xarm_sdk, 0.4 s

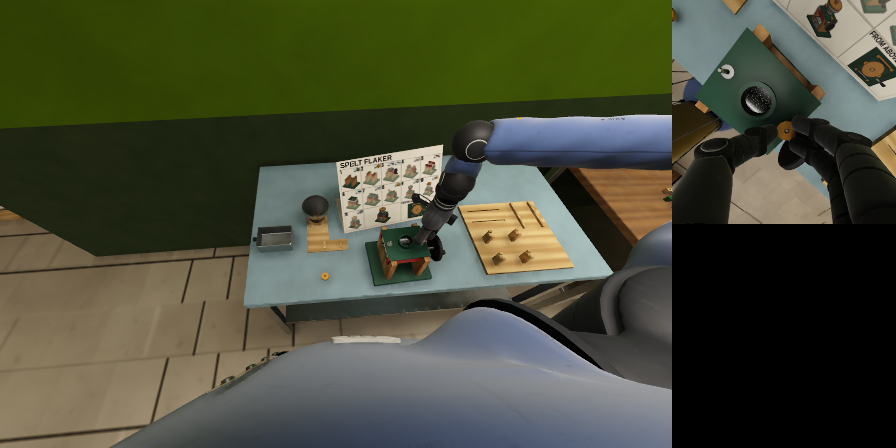R 466 -387 179, 0 0 -100, 59 -81 0, 15, tips 0 -19 177, 15 19 178, -15 18 178. Base. Camera 123 -23 886, 53 -11 -84, -20 -98 0
arm.set_servo_cartesian([466.2, -387.1, 179.1, 179.8, -0.2, 36.1])
arm.set_gripper_position(83)
arm.move_thumb(0.0, -19.2, 176.8)
arm.move_index(15.2, 18.6, 178.1)
arm.move_middle(-15.2, 17.7, 178.2)
base.move(0.0, 0.0, 0.0)

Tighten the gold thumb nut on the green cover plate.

arm.set_servo_cartesian([467.8, -386.0, 178.0, 179.9, -0.1, 28.6])
arm.set_gripper_position(82)
arm.move_thumb(0.0, -19.2, 176.9)
arm.move_index(15.2, 16.6, 178.1)
arm.move_middle(-15.2, 18.3, 178.3)
base.move(0.1, 0.0, 0.0)
